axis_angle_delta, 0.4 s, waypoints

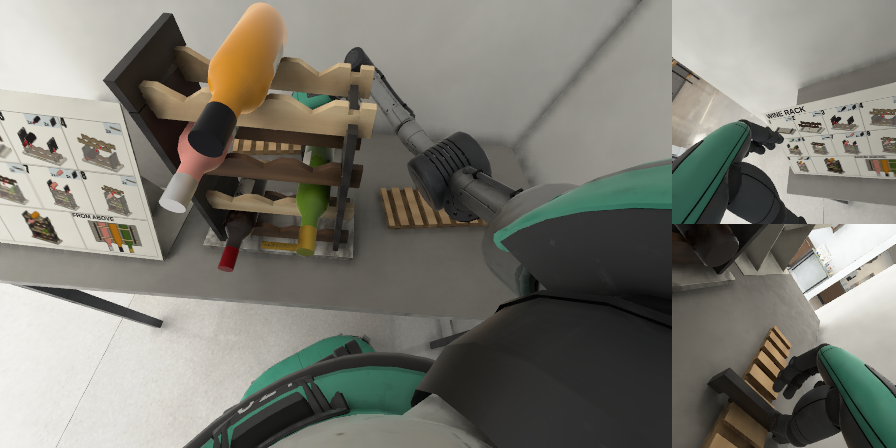R 688 -241 70, 29 8 -95, 30 94 17, 20, tips 15 29 124, 24 64 125, 6 64 125, -10 40 66, -21 39 60. L 484 356 426, 0 0 -100, -100 0 0, 96, tips 15 12 123, 21 -106 124, 4 -106 125, -13 -107 122, -28 -104 102. Base. Head -27 50. Camera 130 -35 501, 45 -29 -84, -45 -89 7

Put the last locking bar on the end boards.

right position: 0.1 -0.3 -3.1; gripper: 2.0; thumb: 0.0 -0.1 0.0; index: 0.0 0.0 0.0; middle: 0.0 0.0 0.0; little: 0.0 0.0 0.0
left position: 0.0 0.0 0.0
base: 0.0 0.0 0.0
head: 0.1 0.0
